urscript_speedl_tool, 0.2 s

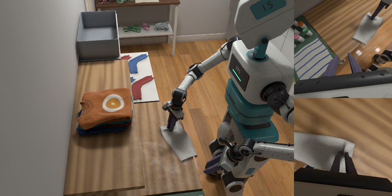R 143 1225 1121, -13 99 -6, -45 0 90, 16. L 293 1094 747, -45 86 23, 45 0 89, 40. Base. Camera 2006, 0 66 75, 100 0 0

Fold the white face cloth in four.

speedl(in_tool([-0.001, 0.011, 0.006, 0.00, 0.00, 0.00]), a=5) # right
rq_move(202) # right
speedl(in_tool([0.000, 0.000, 0.000, 0.00, 0.00, 0.00]), a=5) # left
rq_move(175) # left
set_base([0.000, 0.000, 0.00])
